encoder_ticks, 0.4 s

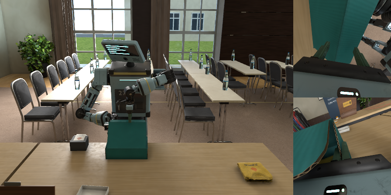R joints 27 33 -64 120 -54 -74 87, 439 -143 151, 99 -8 -13, -9 -99 -7, 3. L joints 121 11 -112 96 112 -73 -14, 408 11 254, -9 1 -100, -100 1 9, 75. Torso joints 497. Base. Camera 2158 99 941, -96 2 -29, 2 100 1
2353,2419,1316,3410,1435,1207,3033,3,3420,2178,778,3141,3323,1217,1890,75,497,0,0,2048

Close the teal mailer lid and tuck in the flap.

2353,2416,1317,3409,1435,1201,3029,4,3417,2177,778,3141,3320,1219,1892,75,497,0,0,2048
